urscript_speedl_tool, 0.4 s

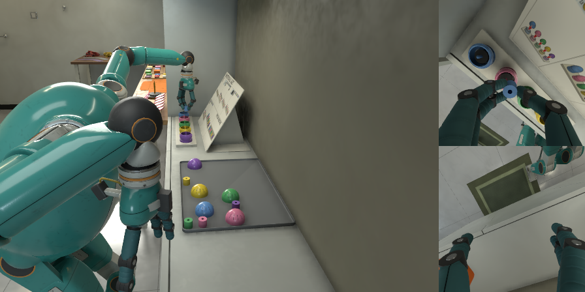R -111 375 416, 0 100 0, 23 0 97, 126, tips 0 -75 146, 12 74 147, -12 74 147. L -154 438 1564, -2 100 1, 76 2 -65, 12, tips 0 15 145, 12 -15 146, -12 -14 146. Base. Camera 543, 1 38 92, 100 -2 0

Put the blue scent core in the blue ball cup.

speedl(in_tool([0.000, 0.000, 0.000, 0.00, 0.00, 0.00]), a=5) # right
rq_move(0) # right
set_thumb([0.000, 0.000, 0.000]) # right
set_index([0.000, 0.000, 0.000]) # right
set_middle([0.000, 0.000, 0.000]) # right
speedl(in_tool([0.062, -0.145, 0.026, 0.01, 0.02, 0.53]), a=5) # left
rq_move(255) # left
set_thumb([0.000, 0.000, 0.000]) # left
set_index([0.000, 0.002, -0.002]) # left
set_middle([0.000, 0.000, 0.000]) # left
set_base([0.000, 0.000, 0.000])
